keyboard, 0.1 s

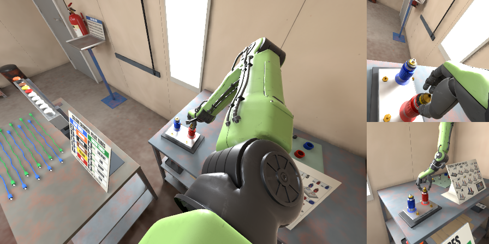R 52 645 522, -3 100 0, -27 -1 96, 32, tips 15 23 124, 24 70 125, 6 70 125, -10 40 66. Base. Head -52 50. Camera 1630, 0 77 64, 100 0 0

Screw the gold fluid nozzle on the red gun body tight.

> q3
